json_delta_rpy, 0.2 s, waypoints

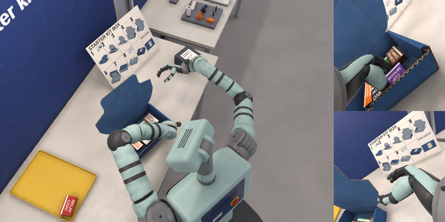R 643 -239 979, -3 96 -28, 97 -4 -25, 50, tips 13 8 105, 18 71 105, 4 71 105. L 484 -56 831, 5 1 -100, -99 -14 -5, 45, tips 12 -9 105, 17 -67 105, 3 -67 105. Base. Camera -58 319 2137, 39 -33 -86, -64 -77 0

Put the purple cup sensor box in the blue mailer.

{"right": {"position": {"x": 0.0, "y": 0.2, "z": 0.2}, "thumb": {"thumb_x": 0.1, "thumb_y": 0.1, "thumb_z": 0.0}, "index": {"index_x": 0.5, "index_y": 0.2, "index_z": 0.0}, "middle": {"middle_x": 0.4, "middle_y": -0.1, "middle_z": 0.3}}, "left": {"position": {"x": -0.4, "y": 0.4, "z": 26.4}, "thumb": {"thumb_x": 0.1, "thumb_y": -0.1, "thumb_z": 0.0}, "index": {"index_x": 0.0, "index_y": -0.3, "index_z": 0.0}, "middle": {"middle_x": 0.0, "middle_y": -0.3, "middle_z": 0.0}}, "base": {"forward": 0.2, "left": 0.2, "turn_left": 0.0}}
